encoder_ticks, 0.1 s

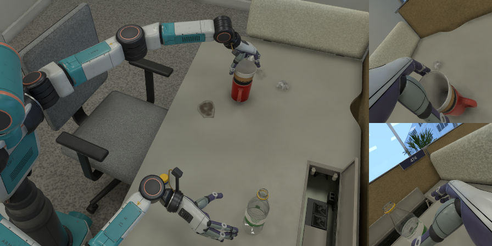R joints 80 18 -73 92 0 -76 152, 741 33 161, 76 55 -34, 59 -81 0, 93, tips 15 -10 122, 21 103 119, 4 105 123, -13 105 119, -28 102 98. L joints 115 58 -103 38 83 -59 25, 658 665 159, 3 -2 -100, -75 -67 -1, 93, tips 15 11 122, 24 -104 119, 7 -105 123, -8 -30 77, -18 -32 70. Torso joints 233. Camera 772 -474 1106, -20 63 -75, 95 31 1
2957,2253,1216,3098,2046,1181,3782,93,15,-10,122,21,103,119,4,105,123,-13,105,119,-28,102,98,3351,2704,871,2475,2993,1372,2329,93,15,11,122,24,-104,119,7,-105,123,-8,-30,77,-18,-32,70,233

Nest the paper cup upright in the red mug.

2957,2253,1216,3098,2046,1181,3782,93,15,-10,122,21,103,119,4,105,123,-13,105,119,-28,101,98,3368,2703,876,2472,2987,1354,2322,93,15,10,122,24,-104,120,7,-105,123,-9,-31,78,-18,-32,70,233
